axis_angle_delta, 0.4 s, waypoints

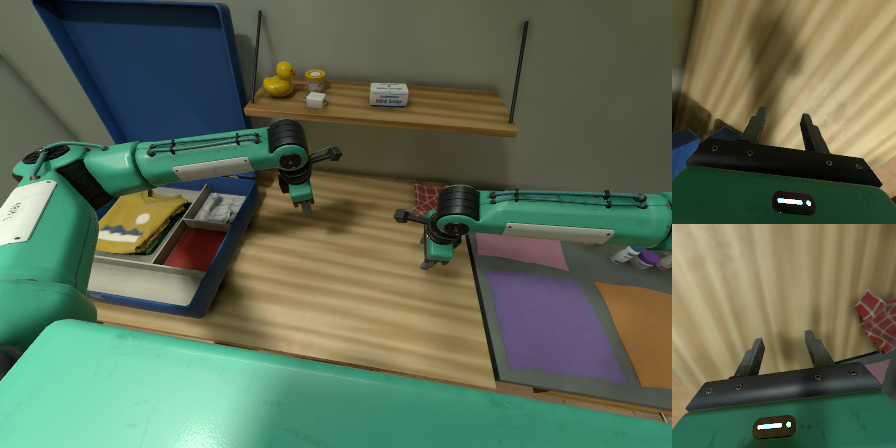R 495 -163 102, 17 -1 -99, 99 0 17, 60. L 564 158 169, 22 -2 -98, -92 -34 -20, 51. Base. Head 9 52. Camera 130 12 647, 61 9 -79, 15 -99 0

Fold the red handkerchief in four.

right position: 0.0 -0.1 0.0; rotation: 1.00 0.04 0.06 0.1
left position: 4.2 -15.5 -3.0; rotation: -0.52 -0.16 0.84 13.6
head: -0.2 0.0
